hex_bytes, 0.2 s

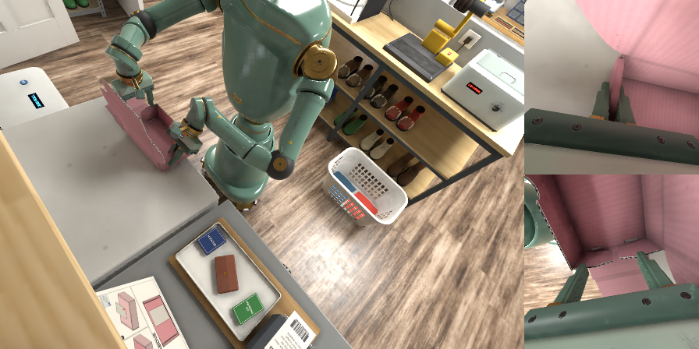R -279 708 632, 0 100 -1, -71 0 -71, 75. L -149 748 457, -45 77 -45, -72 -1 70, 9. Base. Camera 785, 19 85 50, 98 -22 0

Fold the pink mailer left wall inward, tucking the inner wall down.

8008008008008008004F37D780683285B805859EC6800800800
